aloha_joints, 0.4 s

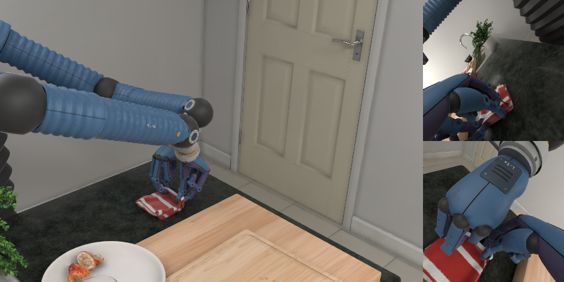R joints 101 35 -121 93 102 -43 6, 742 -137 941, -26 -12 -96, 64 72 -26, 0, tips 15 30 144, 25 45 144, 6 45 142, -9 35 58. L joints 56 16 -56 80 100 -88 -79, 689 -92 941, -6 -23 -97, 66 72 -21, 1, tips 14 -32 144, 24 -48 142, 6 -48 143, -9 -36 57. Torso joints 470. Camera 818 -1485 1777, 0 90 -44, 100 2 3
[0.981, 0.277, -0.986, 1.396, 1.748, -1.539, -1.378, 0.01, 0.014, -0.032, 0.144, 0.024, -0.048, 0.142, 0.006, -0.048, 0.143, -0.009, -0.036, 0.057, 1.756, 0.618, -2.111, 1.629, 1.777, -0.743, 0.108, 0.00, 0.015, 0.030, 0.144, 0.025, 0.045, 0.144, 0.006, 0.045, 0.142, -0.009, 0.035, 0.058, 0.470]

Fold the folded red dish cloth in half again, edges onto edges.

[0.980, 0.278, -0.986, 1.398, 1.747, -1.539, -1.377, 0.33, 0.015, -0.012, 0.144, 0.024, -0.070, 0.143, 0.006, -0.069, 0.142, -0.009, -0.032, 0.070, 1.756, 0.619, -2.112, 1.629, 1.775, -0.742, 0.107, 0.31, 0.015, 0.012, 0.144, 0.024, 0.064, 0.142, 0.007, 0.066, 0.142, -0.009, 0.032, 0.070, 0.470]
